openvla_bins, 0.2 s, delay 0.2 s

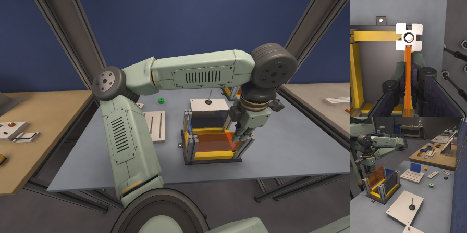R 222 68 410, 14 69 71, 6 71 -70, 4. Base. Camera 500, 0 -71 -70

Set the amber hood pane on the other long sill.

128 131 130 128 128 129 39 128 128 128
